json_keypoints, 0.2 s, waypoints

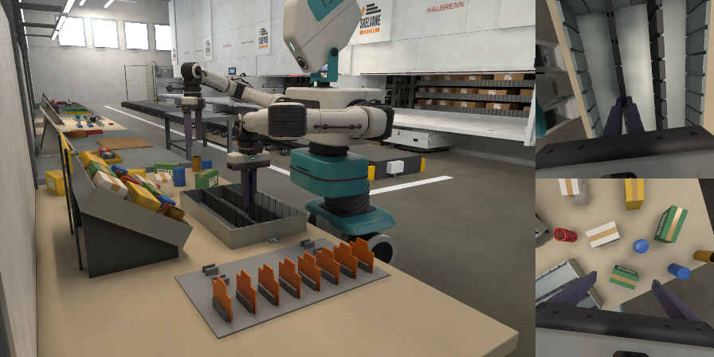R 413 -367 1037, 0 0 -100, -50 -87 0, 128. L 332 1 882, 0 0 -100, 99 12 0, 10. Base. Camera 747 1058 1259, -40 -88 -25, -91 41 1
{"right": {"points": [412.7, -366.8, 1157.4, 449.3, -302.9, 1037.3, 375.9, -431.4, 1037.6]}, "left": {"points": [331.4, 1.2, 1001.5, 346.7, 2.9, 881.6, 316.4, -0.6, 881.5]}, "base": [0.0, 0.0, 0.000]}

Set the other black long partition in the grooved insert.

{"right": {"points": [412.5, -367.0, 1157.2, 449.1, -303.0, 1037.0, 375.7, -431.5, 1037.4]}, "left": {"points": [331.4, 1.0, 999.9, 357.7, 3.9, 879.9, 305.5, -2.1, 879.8]}}
